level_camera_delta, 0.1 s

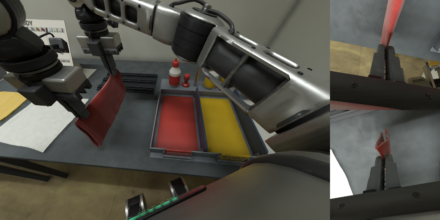R -196 228 379, 0 100 0, 100 0 -9, 4. L -216 227 179, 0 100 0, 100 0 -9, 4. Base. Head -20 50. Camera 1211, 0 77 64, 100 0 0

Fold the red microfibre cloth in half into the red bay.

R500500500500500500499 L500500500500500500499 B500500500
